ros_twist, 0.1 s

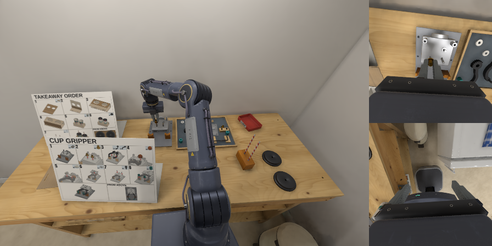R 373 -49 254, 0 0 -100, 0 -100 0, 110. L -128 716 99, 0 0 -100, 100 -3 0, 12. Base. Head 84 45. Camera -21 83 686, 7 70 -71, 99 -11 0

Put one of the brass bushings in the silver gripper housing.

right_twist: {linear: {x: 0.000, y: 0.000, z: 0.000}, angular: {x: 0.00, y: 0.00, z: 0.00}}
right_gripper: {position: 0.110}
left_twist: {linear: {x: 0.000, y: 0.000, z: 0.000}, angular: {x: 0.00, y: 0.00, z: 0.00}}
left_gripper: {position: 0.000}
cmd_vel: {linear: {x: 0.000, y: 0.000}, angular: {z: 0.00}}
head: {pan: 0.00, tilt: 0.00}
